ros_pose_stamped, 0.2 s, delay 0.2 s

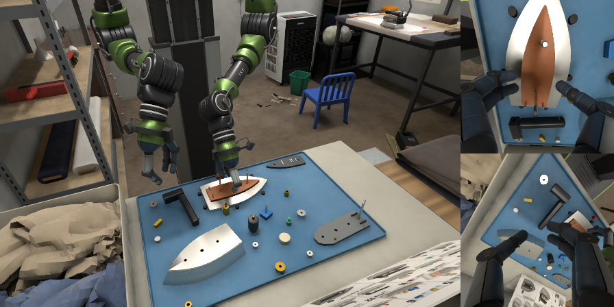R 420 -203 982, 0 0 -100, -75 67 0, 29, tips 0 -23 145, 12 23 147, -12 23 147. L 378 -17 846, 1 2 -100, 100 0 1, 56, tips 0 37 134, 12 -37 136, -12 -36 136. Base. Camera 975 -220 1419, -76 26 -59, 36 93 -4
right_pose: {position: {x: 0.4199, y: -0.2030, z: 0.9816}, orientation: {x: -0.409, y: 0.913, z: -0.001, w: 0.002}}
right_gripper: {position: 0.0294}
right_thumb: {thumb_x: 0.0000, thumb_y: -0.0235, thumb_z: 0.1453}
right_index: {index_x: 0.0115, index_y: 0.0230, index_z: 0.1467}
right_middle: {middle_x: -0.0115, middle_y: 0.0231, middle_z: 0.1467}
left_pose: {position: {x: 0.3778, y: -0.0173, z: 0.8462}, orientation: {x: -0.707, y: -0.708, z: -0.012, w: 0.003}}
left_gripper: {position: 0.0556}
left_thumb: {thumb_x: 0.0000, thumb_y: 0.0367, thumb_z: 0.1345}
left_index: {index_x: 0.0115, index_y: -0.0365, index_z: 0.1359}
left_middle: {middle_x: -0.0115, middle_y: -0.0355, middle_z: 0.1357}
base: {forward: 0.0000, left: 0.0000, turn_left: 0.000}

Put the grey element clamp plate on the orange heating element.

right_pose: {position: {x: 0.4195, y: -0.2030, z: 0.9818}, orientation: {x: -0.409, y: 0.913, z: -0.001, w: 0.003}}
right_gripper: {position: 0.0297}
right_thumb: {thumb_x: 0.0000, thumb_y: -0.0237, thumb_z: 0.1454}
right_index: {index_x: 0.0115, index_y: 0.0226, index_z: 0.1462}
right_middle: {middle_x: -0.0115, middle_y: 0.0226, middle_z: 0.1462}
left_pose: {position: {x: 0.3759, y: -0.0033, z: 0.8685}, orientation: {x: -0.688, y: -0.726, z: -0.012, w: 0.004}}
left_gripper: {position: 0.0651}
left_thumb: {thumb_x: 0.0000, thumb_y: 0.0417, thumb_z: 0.1415}
left_index: {index_x: 0.0115, index_y: -0.0415, index_z: 0.1432}
left_middle: {middle_x: -0.0115, middle_y: -0.0406, middle_z: 0.1430}
base: {forward: 0.0000, left: -0.0001, turn_left: 0.000}
